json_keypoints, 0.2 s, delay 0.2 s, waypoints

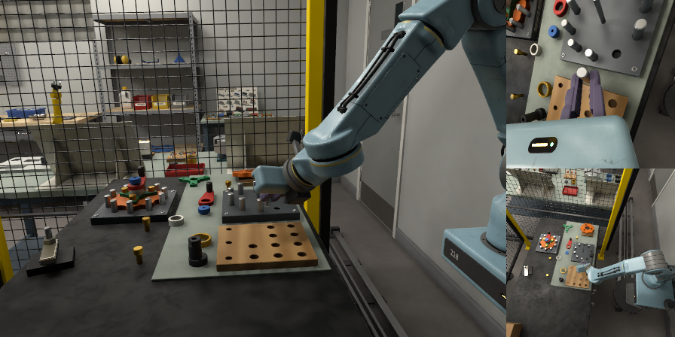R 612 2 67, 44 -64 -63, -89 -41 -21, 13. Base. Camera 685 692 318, -5 -96 -27, -100 6 -3
{"arm": {"points": [558.8, 78.9, 142.1, 626.2, 8.6, 70.1, 597.2, -4.6, 63.2]}, "base": [0.0, 0.0, 0.000]}

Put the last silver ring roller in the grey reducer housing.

{"arm": {"points": [542.4, 56.4, 133.4, 608.3, -17.4, 64.6, 591.3, -27.7, 62.4]}, "base": [0.0, -0.7, 0.000]}
